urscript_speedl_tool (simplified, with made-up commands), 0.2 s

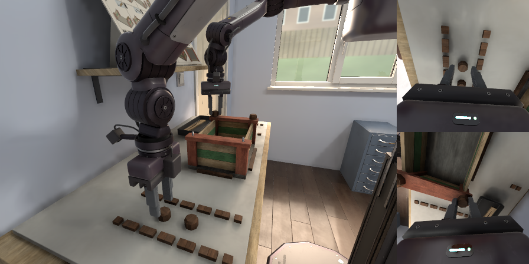R 64 182 735, 0 100 0, -100 0 -4, 26. L -85 272 316, 0 100 0, 37 0 93, 40. Camera 323, -1 34 94, 100 3 0

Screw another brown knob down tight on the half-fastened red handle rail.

right: speedl(in_tool([-0.003, -0.006, 0.000, 0.00, 0.00, 0.11]), a=5)
right: rq_move(255)
left: speedl(in_tool([0.000, 0.001, 0.000, 0.00, 0.00, 0.00]), a=5)
left: rq_move(163)
